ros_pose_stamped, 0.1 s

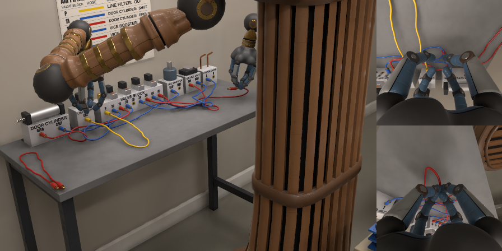R 528 -401 78, 12 16 -98, -14 98 15, 0, tips 0 -6 178, 11 5 179, -2 10 173, -12 0 174. L 649 305 149, 5 0 -100, -71 70 -3, 33, tips 0 26 179, 26 0 179, 0 -27 179, -27 0 179. Base. Camera -836 1109 766, 69 -60 -40, -67 -74 -4
right_pose: {position: {x: 0.5281, y: -0.4006, z: 0.0782}, orientation: {x: -0.066, y: 0.992, z: 0.078, w: 0.068}}
right_gripper: {position: 0.0000}
right_thumb: {thumb_x: 0.0000, thumb_y: -0.0055, thumb_z: 0.1776}
right_index: {index_x: 0.0108, index_y: 0.0050, index_z: 0.1793}
right_middle: {middle_x: -0.0018, middle_y: 0.0102, middle_z: 0.1730}
right_ring: {ring_x: -0.0122, ring_y: -0.0002, ring_z: 0.1742}
left_pose: {position: {x: 0.6493, y: 0.3049, z: 0.1488}, orientation: {x: -0.386, y: 0.922, z: -0.008, w: 0.022}}
left_gripper: {position: 0.0330}
left_thumb: {thumb_x: 0.0000, thumb_y: 0.0259, thumb_z: 0.1791}
left_index: {index_x: 0.0264, index_y: 0.0000, index_z: 0.1790}
left_middle: {middle_x: 0.0000, middle_y: -0.0268, middle_z: 0.1789}
left_ring: {ring_x: -0.0267, ring_y: 0.0000, ring_z: 0.1789}
base: {forward: 0.0000, left: 0.0000, turn_left: 0.000}

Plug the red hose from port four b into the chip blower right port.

right_pose: {position: {x: 0.5447, y: -0.4299, z: 0.0773}, orientation: {x: 0.024, y: 0.994, z: 0.074, w: 0.080}}
right_thumb: {thumb_x: 0.0000, thumb_y: 0.0175, thumb_z: 0.1616}
right_index: {index_x: -0.0262, index_y: 0.0000, index_z: 0.1513}
right_middle: {middle_x: 0.0002, middle_y: -0.0118, middle_z: 0.1570}
right_ring: {ring_x: 0.0128, ring_y: -0.0002, ring_z: 0.1562}
left_pose: {position: {x: 0.6492, y: 0.3049, z: 0.1488}, orientation: {x: -0.386, y: 0.922, z: -0.009, w: 0.022}}
left_gripper: {position: 0.0332}
left_thumb: {thumb_x: 0.0000, thumb_y: 0.0254, thumb_z: 0.1792}
left_index: {index_x: 0.0263, index_y: 0.0000, index_z: 0.1790}
left_middle: {middle_x: -0.0002, middle_y: -0.0268, middle_z: 0.1788}
left_ring: {ring_x: -0.0270, ring_y: 0.0002, ring_z: 0.1790}
